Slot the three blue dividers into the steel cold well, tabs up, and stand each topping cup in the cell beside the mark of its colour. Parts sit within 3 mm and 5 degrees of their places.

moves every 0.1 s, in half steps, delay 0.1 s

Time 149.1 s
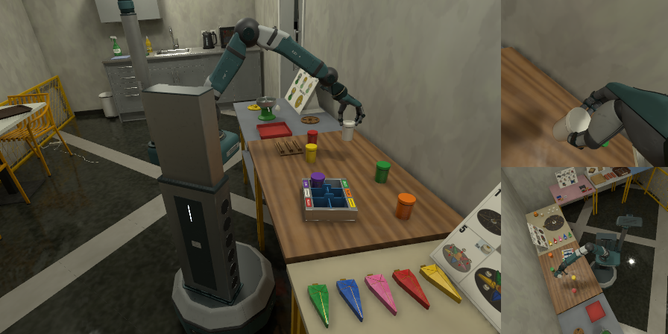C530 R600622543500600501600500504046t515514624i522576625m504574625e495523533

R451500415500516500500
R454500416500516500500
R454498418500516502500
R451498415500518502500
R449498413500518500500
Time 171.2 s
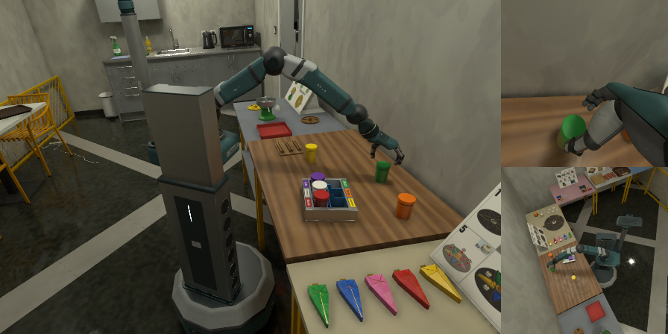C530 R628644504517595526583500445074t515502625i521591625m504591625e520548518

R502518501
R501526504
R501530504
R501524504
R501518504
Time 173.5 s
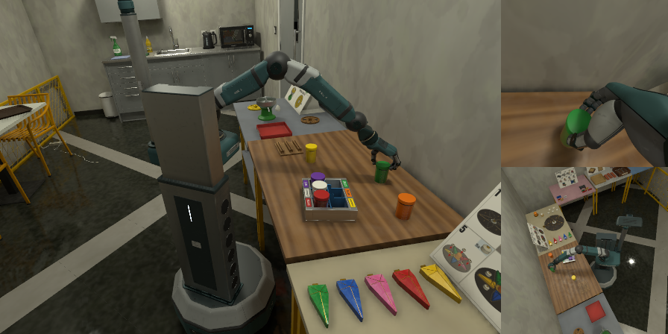C530 R629652505517595526583500445048t515513625i521576626m504576625e523552518

Ri499491498
Rt501517497i499489498m500493498
hold
Ri500489498
hold
R500488500
R500466502
R500440502
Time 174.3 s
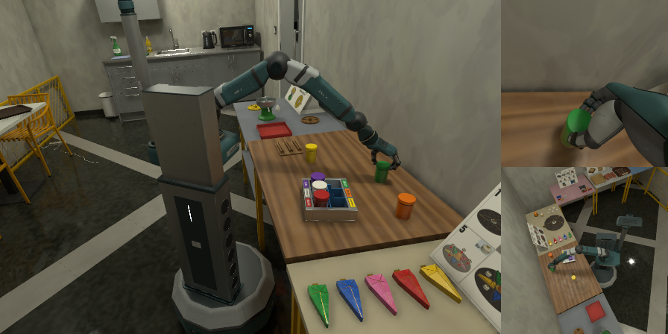C530 R629650505517595526583500445047t515514624i521575625m504576625e522550518

R498422500500498500500
R493412497
R485412495500500500500
R466426487500502500500
R445448478500506500500
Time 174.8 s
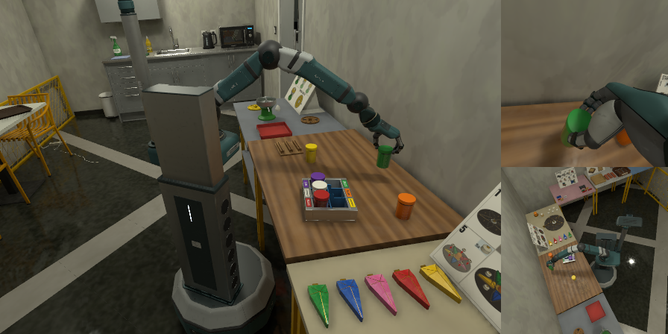C530 R626629504517595525583500445047t515514624i521575625m504576625e513538519

R430470471500508500500
R421486471500508500500
R417494470500508502500
R416498468500508502500
R418500466500510502500t500517498m501493499
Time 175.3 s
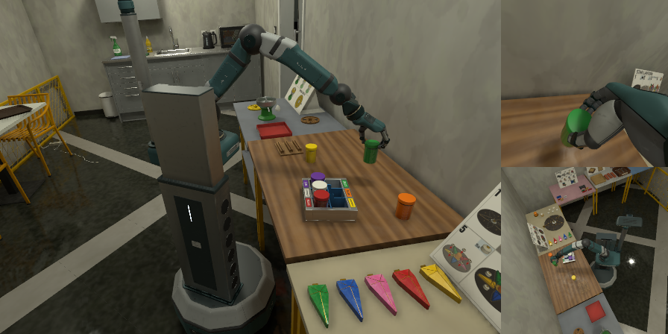C530 R606623497519595524579499439047t515514624i521575625m504576625e498526519

R420502466500510500500
R419502464500510500500
R418504464500510502500
R418504464500512502500
R420504466500512502500
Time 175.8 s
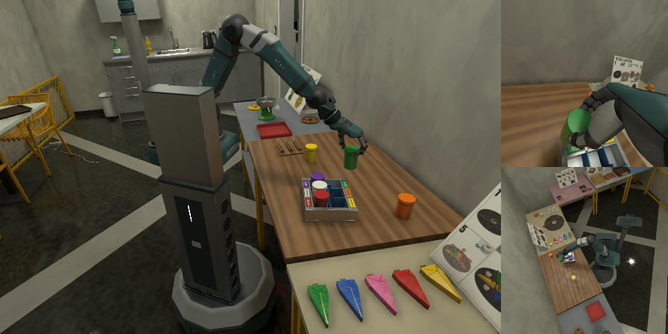C530 R584624488522595522573499431047t514514624i521575625m504576625e485519518

R436510474500510502500
R461520483500506502500
R483522490
R495512495
R498500499500500500500
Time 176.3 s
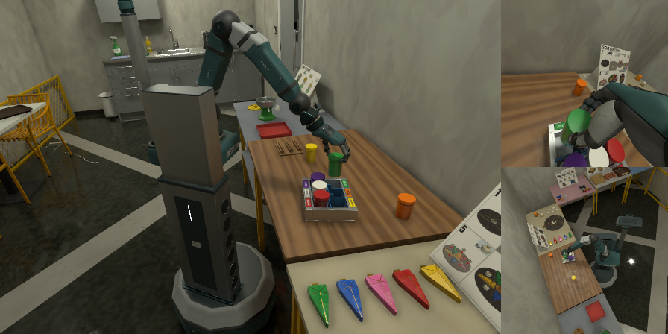C530 R573628483522595521568500427047t514514624i521575625m504576626e481518518

R498498499
hold
R500504500
R503514503
R503524503
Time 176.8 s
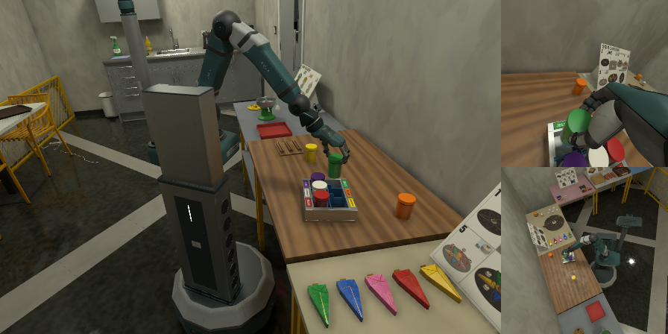C530 R573629483523595521568500427047t514514624i521575625m504576626e482518517

R500532502
R500536500t502517497
R500538500
R500538500
R500540500
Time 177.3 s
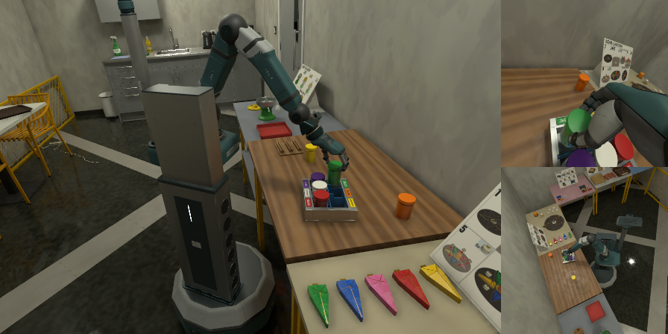C530 R573639483523595521568500427046t515514624i521575625m504576626e489522514

R500534500
R500526498
R498514499
R498504500
hold
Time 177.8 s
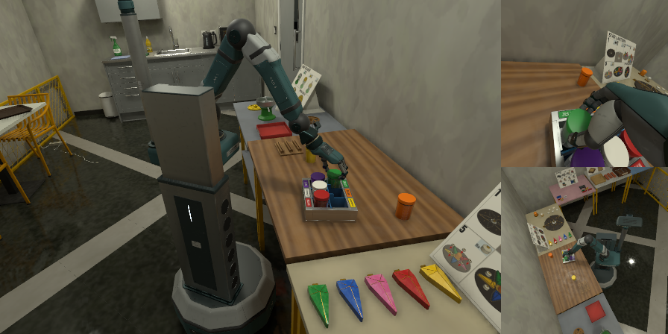C530 R573645483523595521568500427046t515514624i521575625m504576626e493524513

R500500500
hold
R500502500
R500508502
R500512502
R500512500
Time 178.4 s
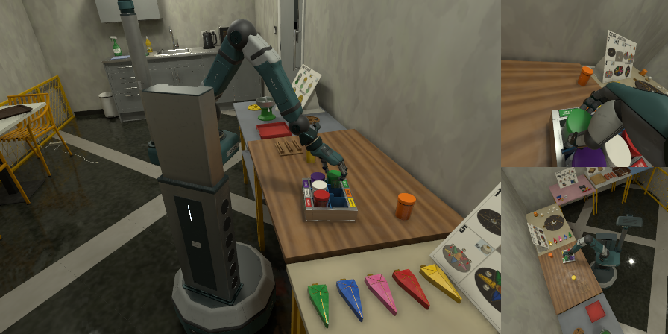C530 R573647483523595521568500427046t515514624i521575625m504576626e494525512

R498508500
R498506500
R500504500
hold
hold
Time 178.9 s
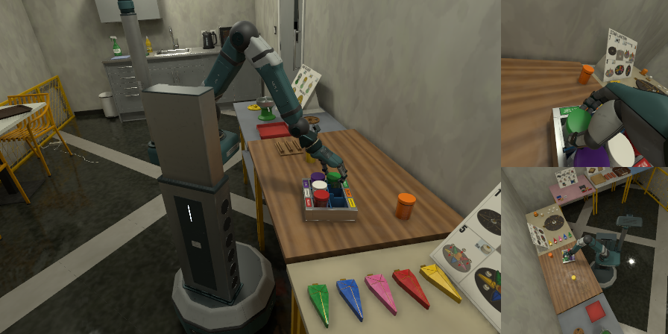C530 R573649483523595521568500427046t515514624i521575625m504576625e495526511

hold
R500502500t501509499i500495499m500497499
Rt501500500i500499500m500499500
Rt500498500i500502500m500502500
Rt499496500i500504500m500504500
Rt499494500i500509500m500510500
Rm500508500
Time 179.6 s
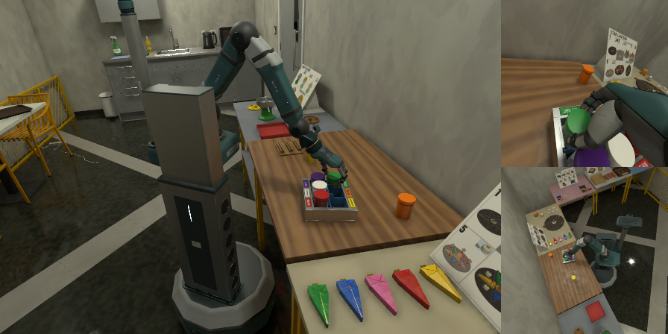C530 R573649483523595521568500427056t515509624i522580625m504581626e495526511

Rt500499500m500504500
hold
hold
Rt500501500
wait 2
R498488500
R498478500
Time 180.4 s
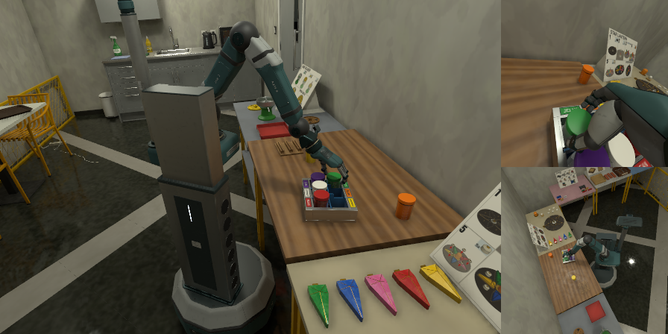C530 R573647483523595521568500427062t515508624i522585625m504585626e495526512

R499472502
R502468500
R514452490
R530442480498500500500t500495500i499506500m500506500
R549460466t500494500
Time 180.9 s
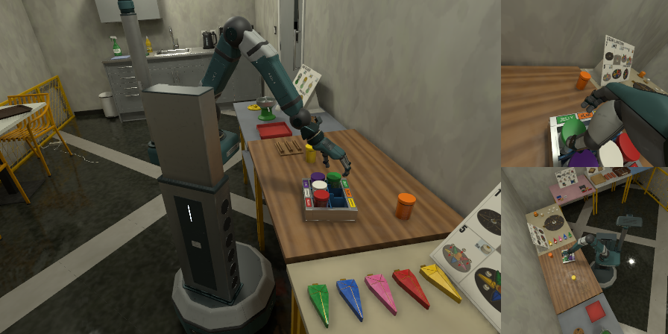C530 R576637481523595520568499427064t515508624i521586625m504586626e489522514

R567486453499500502500m500505500
R578500447499498502500i500502500
R580500446497498503500
R578498449
R576496449498500500500
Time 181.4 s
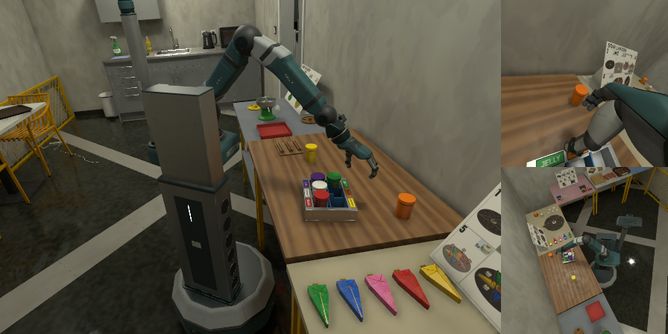C530 R596635468520596519569500427074t515503624i521591625m504591626e501531507

R576496447498498500500
R576498447496498501500
R577498445
R577500445498500500500
R572514450498498500500
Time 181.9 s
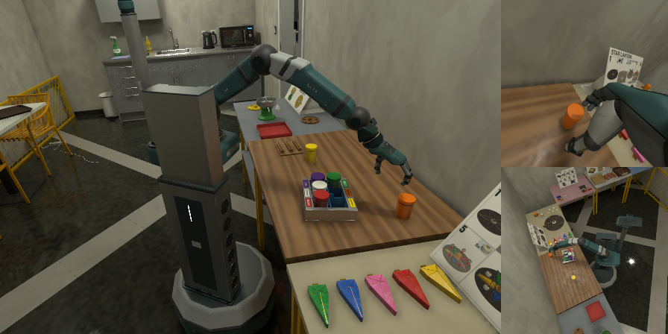C530 R619635452517597518570501428074t515503624i521591625m504591626e514547500

R562532459
R537542475498500499500
R512544491
R500526500
R498510500
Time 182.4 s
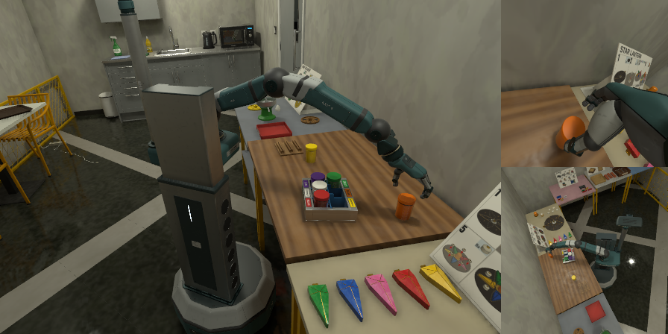C530 R625643448517597517570500429074t515503624i521591625m504591626e521561496

hold
hold
R500508500
R500518498
R499528496
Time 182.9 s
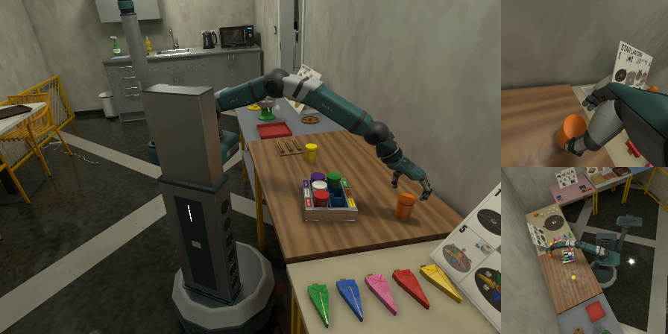C530 R625645448517597517570500429074t515503624i521591625m504591626e521562495

R500532498
R500528500
R500520500
hold
hold
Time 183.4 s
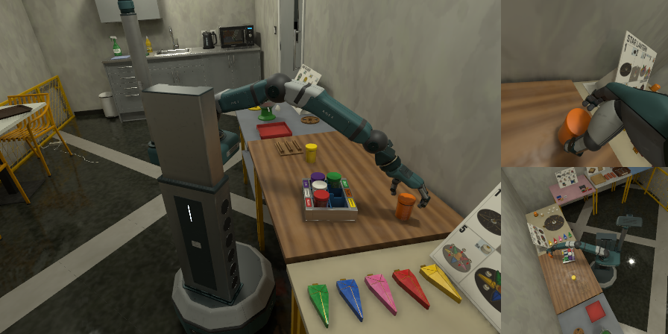C530 R625652447517597517570500429074t515503624i521591625m504591626e522566495

R500500500
hold
Rt500506500i500496500m500495500
hold
Rt500506500i500496500m500495500
Rt500505500i500496500m500495500
Rt500505500i500495500m500495500
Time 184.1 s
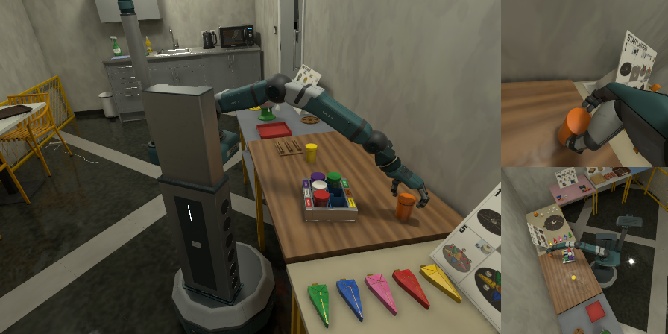C530 R625652447517597517570500429063t515509624i521587625m504586626e522566494

Rt500505500i500495500m500495500
Rt500504500i500495500m500495500
Rt500499500i500495500m500495500
Ri500495500m500494500
Ri500495500m500494500
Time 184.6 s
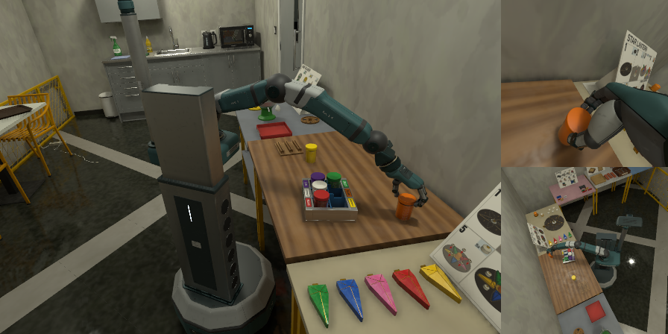C530 R625652447517597517570500429051t515513624i521579625m504578626e522566494

Ri500495500m500499500
Ri500495500
Rt500504500i500499500m500498499
Rt501510500i500496499m500495499
Rt501516498i500492498m500494498
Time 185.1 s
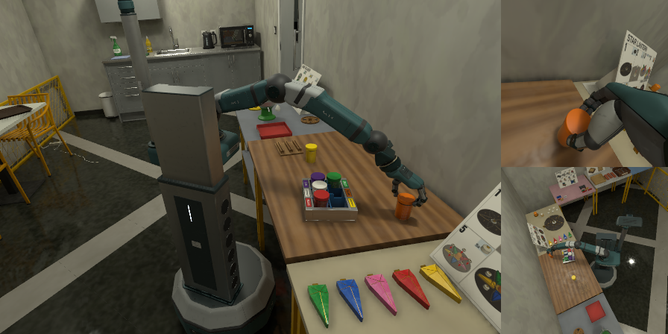C530 R625652447517597517570500429048t515512624i521575625m504574625e522566494

R500496500t501517498i500490498m500494499
R500476500t501517498i500489498m500493499
R500450500
R497426503m500493498
R495410503
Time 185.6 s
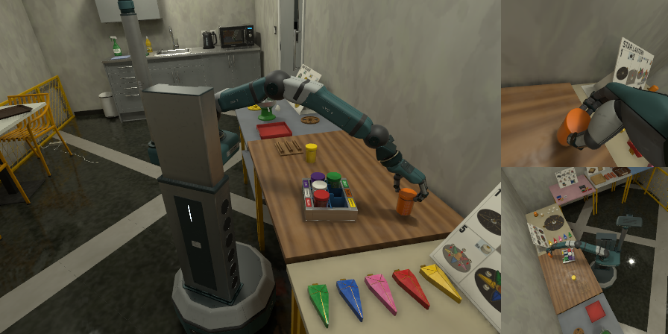C530 R625640448518597517570500429046t515513624i521574625m504573626e520561496

R485408506
R469416509
R445442519
R426468528500502502500
R416484534
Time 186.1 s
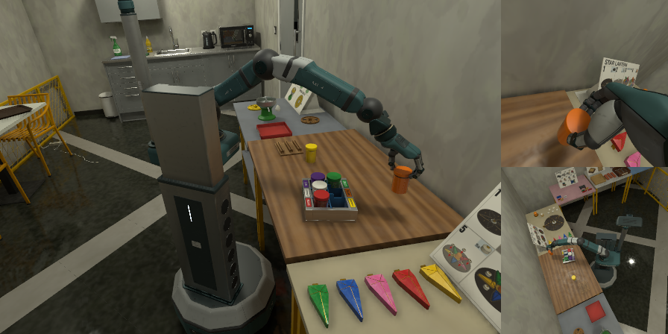C530 R614625451518597516569499428046t515513624i521574625m504573625e510542500

R414494535500502502500
R412498535
R412500535500502502500
R411500533
R409500534500504502500
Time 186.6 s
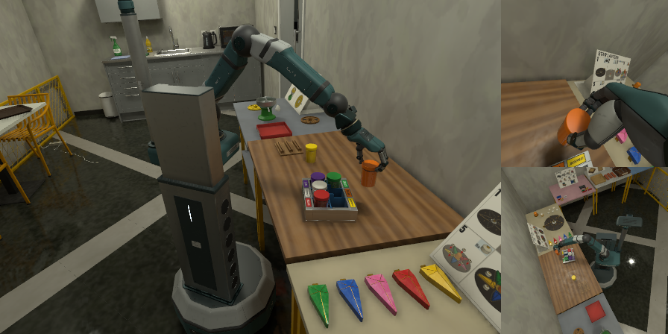C530 R590624461518597516568499427046t515513624i521574625m504573625e494526508

R409500534
R415504532500502502500
R438516523500502502500
R466528512
R487522505
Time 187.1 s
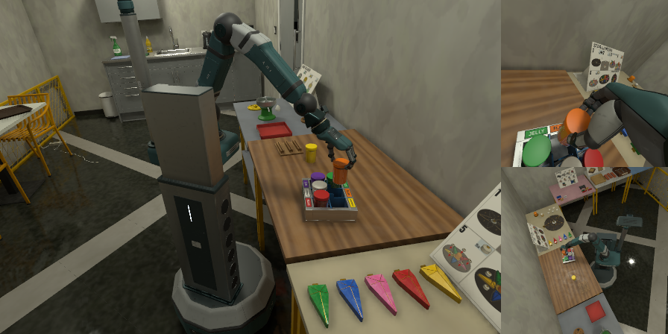C530 R572628468518597516566500425046t515513624i521574625m504573625e483519513

R496508501
hold
hold
R501510498
R501520498
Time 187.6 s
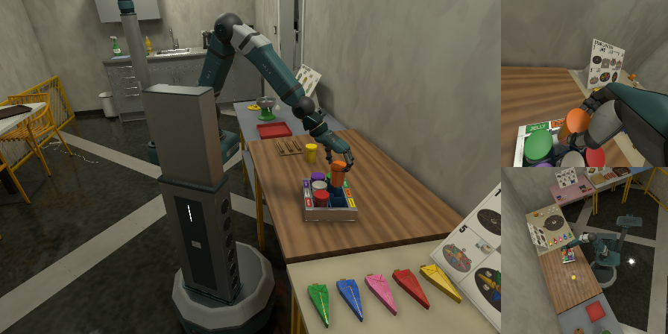C530 R571629468518597516566500425046t515513624i522574625m504573625e484520513

R500530498
R498536499
R498540500
R500540500
R500538500
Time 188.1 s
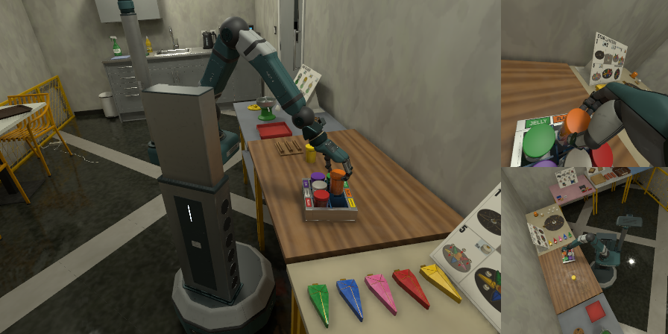C530 R571638468518597516566500425046t515513624i522574625m504573625e489523509

R500536500
R500530500t500518497i499490498
R500522500
R498510500
hold
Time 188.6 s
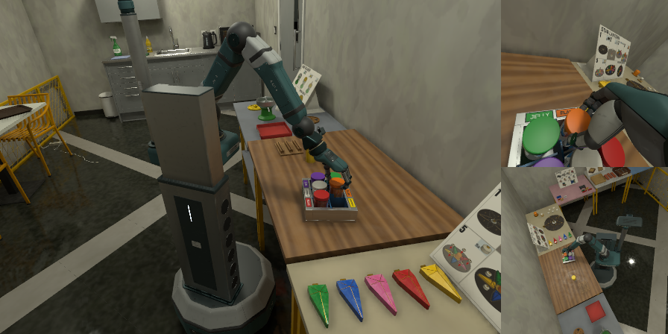C530 R571646468518597516566500425046t515513624i521574625m504573625e493526507

hold
hold
R500504502
R500510502
R500512502
R502510500
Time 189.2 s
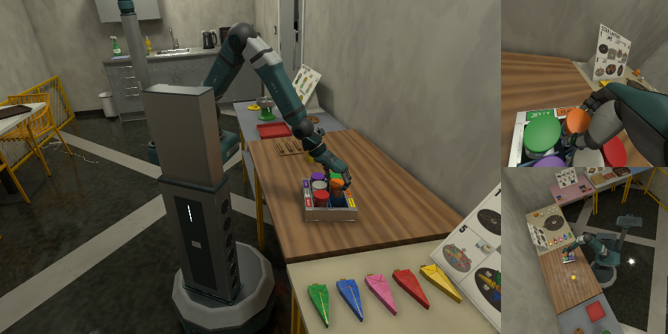C530 R571647468518597516566500425046t515513624i521574625m504573625e494527506

R500508500
R500506500
hold
hold
Rt501513499i499492499m501495499
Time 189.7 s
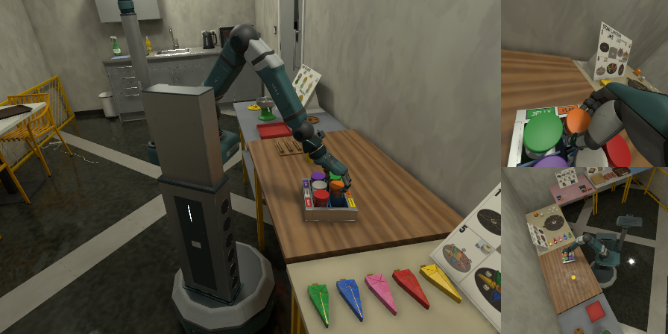C530 R572649468518597516566500425048t515511624i521575626m504574626e495528506

Rt500504500i500497500m500498500
Rt500499500i500501500m500501500
Rt500497500i500503500m500503500
Rt500496500i500505500m500505500
Rt500491500i500513500m500515500
Rt500494500i500510500m500512500
Rt500499500m500507500
hold
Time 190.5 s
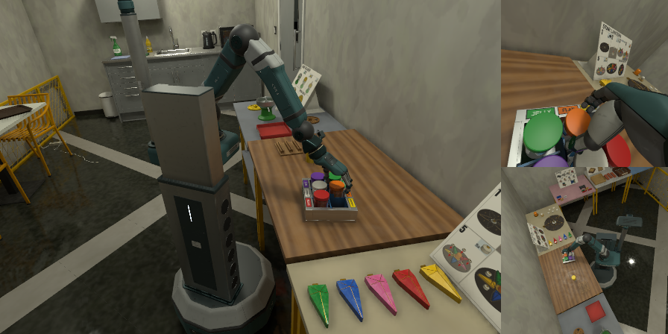C530 R572649468518597516566500425068t515504624i521587626m504587626e495528506

hold
R500492500
R500480500
R500472500
R499466502
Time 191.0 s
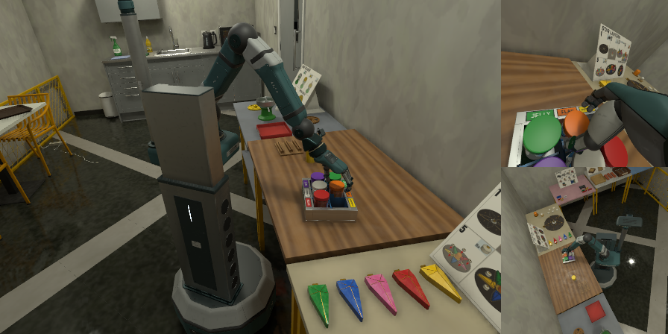C530 R572645468518597516566500425067t515506624i521587625m504588626e493526507

R501452520500496500500
R498444544500492500500t500497500i500504500m500504500
R496460569499486502500
R494484588499480502500t500497500
R494496598499478502500
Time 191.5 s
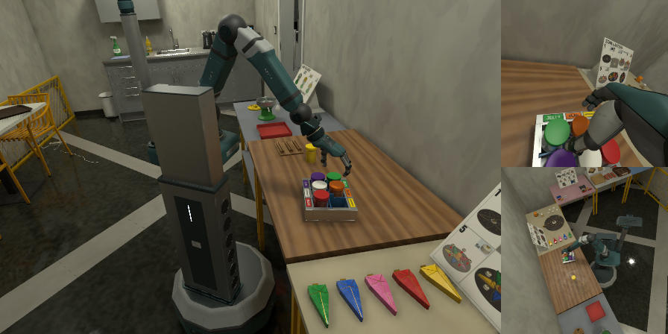C530 R570635484515598516575500434073t515503624i521591626m504591626e485520515

R495496602500478500500
R495496602500478500500
R495500600499476502500
R495502600499476502500
R493502602500476502500
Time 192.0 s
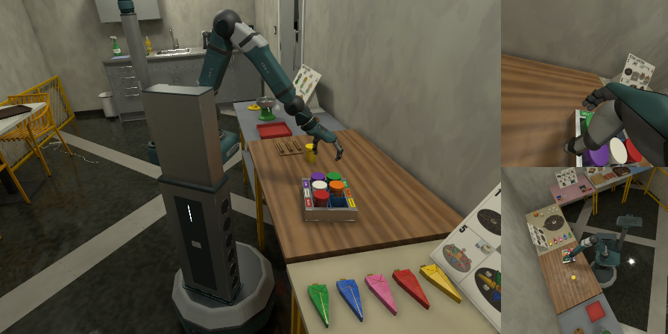C530 R568635509510598518588500452074t515502624i521591626m504591626e481517524

R494500604500474500500
R494498604498472500500
R494498606499472502500
R494498606500474502500
R494500606500474500500
